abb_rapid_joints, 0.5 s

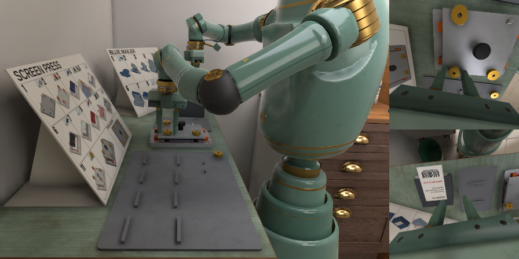R joints 74 72 -65 133 126 -118 92, 361 -299 162, 0 0 -100, -13 99 0, 40. L joints 67 15 -71 95 103 -125 -160, 456 33 55, 0 0 -100, -100 9 0, 36. Torso joints 302. Base. Camera 429 876 334, -6 -95 -31, -100 5 5
T_ROB_R: MoveAbsJ [74.4,72.0,-65.5,133.2,125.7,-118.5,91.7], vmax, fine, tool0;
T_ROB_R: g_MoveTo 40.1;
T_ROB_L: MoveAbsJ [66.6,15.0,-71.3,94.7,103.3,-125.4,-159.6], vmax, fine, tool0;
T_ROB_L: g_MoveTo 35.5;
Set_torso [302.4];
Set_base [0.0,0.0,0.0];

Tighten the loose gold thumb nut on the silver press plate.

T_ROB_R: MoveAbsJ [74.5,72.0,-65.4,133.2,125.8,-118.5,91.7], vmax, fine, tool0;
T_ROB_L: MoveAbsJ [68.1,15.4,-73.3,94.4,103.6,-123.0,-129.0], vmax, fine, tool0;
Set_base [0.1,0.0,0.0];
